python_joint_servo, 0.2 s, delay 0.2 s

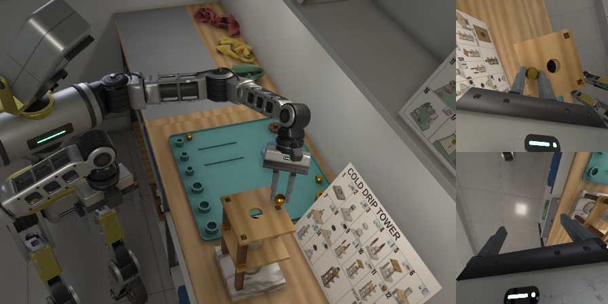R joints 105 11 -75 86 -76 108 -100, 403 4 361, 0 0 -100, 0 100 0, 110. L joints 96 59 -80 63 108 -84 135, 564 385 309, 31 -39 -86, -78 -63 0, 25. Torso joints 442. Base. Camera 1059 -234 1205, -54 48 -69, 63 77 4
right.servo_j([1.826, 0.191, -1.309, 1.507, -1.328, 1.888, -1.753])
right.gripper.move(0.110)
left.servo_j([1.674, 1.027, -1.395, 1.104, 1.878, -1.462, 2.353])
left.gripper.move(0.025)
torso.move(0.442)
base.move(0.000, 0.000, 0.000)

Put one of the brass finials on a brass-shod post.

left.servo_j([1.653, 1.034, -1.396, 1.116, 1.876, -1.444, 2.350])
left.gripper.move(0.019)
